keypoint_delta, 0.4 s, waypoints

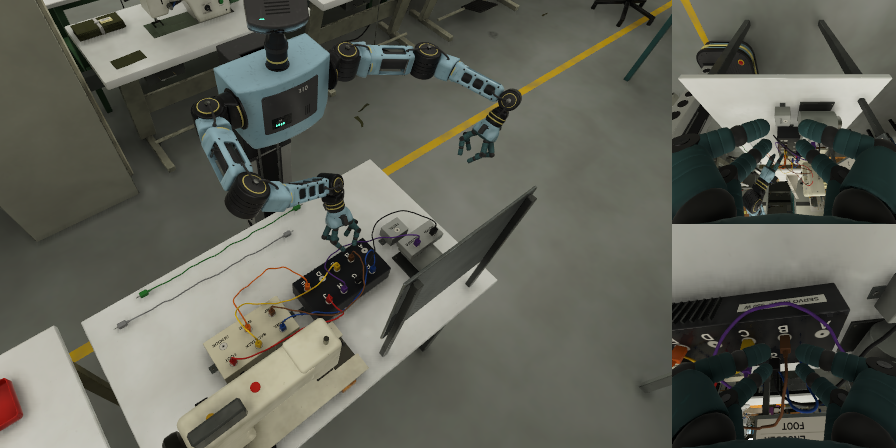R 98 1179 715, 28 87 -41, 85 -3 52, 20, tips 19 -19 109, 19 18 108, -19 21 131, -19 -21 131. L 520 1052 1007, -39 87 -31, 61 -1 -79, 24, tips 19 20 109, 19 -20 109, -19 -21 131, -19 21 131. Base. Camera 1306, 5 83 56, 100 -6 0

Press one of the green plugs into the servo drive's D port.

R450445548488528563503512547t500500500i500500501m500500500r500500500 L500500500503500496497500503i500500500m500500499r500500500 B500500500
